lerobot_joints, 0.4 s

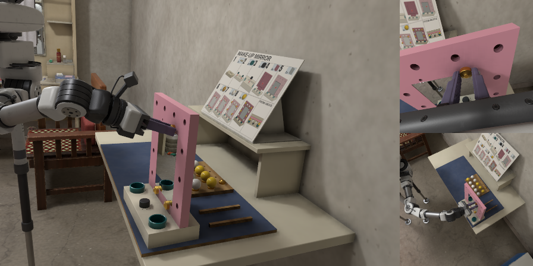R joints 84 86 -67 70 -53 59 -50, 814 -393 274, 84 43 -35, 45 -89 0, 21. Torso joints 550. Base. Camera 909 -1170 501, -2 96 -28, 100 4 7
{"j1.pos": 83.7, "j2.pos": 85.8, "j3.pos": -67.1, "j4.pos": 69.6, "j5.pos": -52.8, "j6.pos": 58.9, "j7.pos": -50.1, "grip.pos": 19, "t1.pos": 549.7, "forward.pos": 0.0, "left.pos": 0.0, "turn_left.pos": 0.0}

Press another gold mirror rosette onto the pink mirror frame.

{"j1.pos": 84.0, "j2.pos": 85.6, "j3.pos": -67.0, "j4.pos": 69.7, "j5.pos": -52.8, "j6.pos": 59.1, "j7.pos": -50.2, "grip.pos": 12, "t1.pos": 549.7, "forward.pos": 0.0, "left.pos": -0.1, "turn_left.pos": 0.0}
